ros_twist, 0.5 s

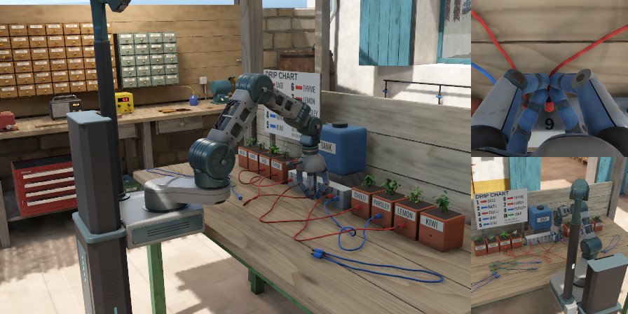R 611 -61 890, 7 0 -100, 70 72 5, 6, tips 0 -13 158, 13 0 159, 0 12 158, -16 0 157. Base. Camera -435 -1427 1466, 45 86 -24, 88 -48 -3

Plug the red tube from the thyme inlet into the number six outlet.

twist: {linear: {x: 0.024, y: -0.003, z: -0.002}, angular: {x: 0.00, y: 0.00, z: 0.00}}
gripper: {position: 0.000}
thumb: {thumb_x: 0.000, thumb_y: 0.004, thumb_z: -0.002}
index: {index_x: -0.006, index_y: 0.000, index_z: -0.004}
middle: {middle_x: 0.000, middle_y: -0.008, middle_z: -0.006}
ring: {ring_x: 0.008, ring_y: 0.000, ring_z: -0.004}
cmd_vel: {linear: {x: 0.000, y: 0.000}, angular: {z: 0.000}}
